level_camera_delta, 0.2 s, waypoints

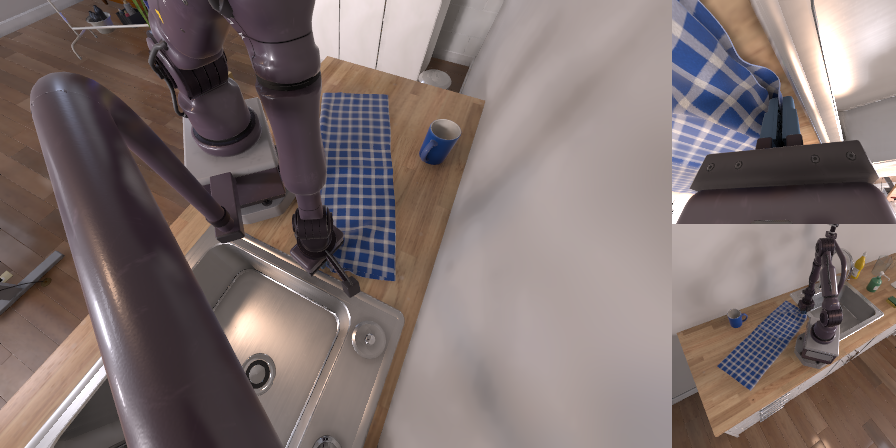R -35 482 153, 0 100 0, -67 0 -74, 3. Camera 506, 0 90 45, 100 0 0

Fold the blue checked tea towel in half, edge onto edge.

R497501494500468500497
